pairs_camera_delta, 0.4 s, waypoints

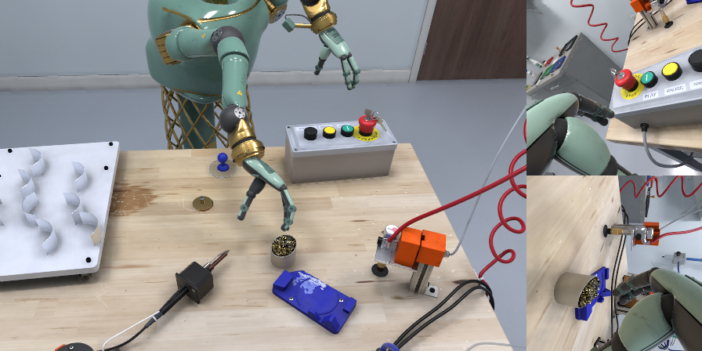R 1 83 862, -21 98 -3, 93 19 -31, 76, tips 12 -5 105, 18 84 105, 3 84 105. L 170 -234 1102, -1 75 66, -75 -44 50, 81, tips 13 10 103, 18 -89 104, 3 -89 105. Camera 1575, 1 -75 -66

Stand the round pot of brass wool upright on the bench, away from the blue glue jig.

R: position x=+28 y=+24 z=-20 rotation rx=-5.4 ry=-3.6 rz=+0.3 thumb thumb_x=+0 thumb_y=+0 thumb_z=+0 index index_x=+0 index_y=+0 index_z=+1 middle middle_x=+0 middle_y=+0 middle_z=+0 | L: position x=+0 y=+0 z=+0 rotation rx=+0.1 ry=+0.0 rz=+0.0
